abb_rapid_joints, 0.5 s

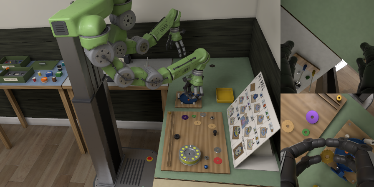R joints -37 29 22 50 105 162 12, 460 79 89, -22 -20 -96, -67 74 -1, 0, tips 19 -9 130, 18 4 130, -18 19 131, -18 -20 131. L joints 49 -27 89 53 116 152 -158, 333 485 179, 0 0 -100, 70 -71 0, 126, tips 18 74 147, 18 -74 147, -18 -74 147, -18 74 147. Torso joints 748. Base. Camera 538 -1178 1041, -24 78 -58, 97 21 -12
T_ROB_R: MoveAbsJ [-37.0,29.1,21.5,50.1,105.2,162.4,11.6], vmax, fine, tool0;
T_ROB_R: g_MoveTo 0.0;
T_ROB_R: Set_thumb [18.5,-8.9,130.2];
T_ROB_R: Set_index [18.4,4.1,130.2];
T_ROB_R: Set_middle [-18.4,19.2,130.6];
T_ROB_R: Set_ring [-18.4,-19.6,130.6];
T_ROB_L: MoveAbsJ [48.9,-27.3,89.3,52.6,116.3,152.4,-158.0], vmax, fine, tool0;
T_ROB_L: g_MoveTo 126.1;
T_ROB_L: Set_thumb [18.4,74.0,146.6];
T_ROB_L: Set_index [18.4,-74.1,146.5];
T_ROB_L: Set_middle [-18.4,-74.1,146.5];
T_ROB_L: Set_ring [-18.4,74.1,146.5];
Set_torso [748.1];
Set_base [0.0,0.0,0.0];

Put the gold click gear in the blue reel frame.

T_ROB_R: MoveAbsJ [-44.8,38.7,10.2,51.0,111.4,159.4,25.9], vmax, fine, tool0;
T_ROB_R: Set_thumb [18.5,-7.6,129.4];
T_ROB_R: Set_index [18.4,0.8,128.6];
T_ROB_R: Set_middle [-18.4,16.5,129.5];
T_ROB_R: Set_ring [-18.4,-16.9,129.5];
T_ROB_L: MoveAbsJ [48.8,-27.5,89.4,52.6,116.3,152.5,-158.0], vmax, fine, tool0;
Set_base [0.2,0.1,0.0];
